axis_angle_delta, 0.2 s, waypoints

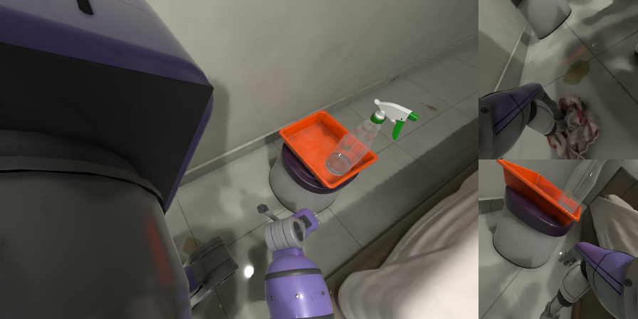R 472 95 229, 0 0 -100, 100 0 0, 96, tips 15 -12 123, 21 106 124, 4 106 125, -13 107 122. L 9 319 24, -16 7 -98, -96 -25 14, 0, tips 15 -37 125, 22 -50 126, 7 -49 125, -13 -47 121. Head 60 58. Camera 242 60 870, 27 46 -85, 87 -50 0

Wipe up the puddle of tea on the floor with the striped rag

right position: 0.0 0.0 0.0
left position: 0.5 -0.2 1.6; rotation: -0.36 -0.10 -0.93 3.8; thumb: 0.5 -4.2 -2.4; index: -0.4 2.6 -1.4; middle: -0.3 1.2 -0.7; ring: 0.0 0.0 0.0
head: 0.1 0.0
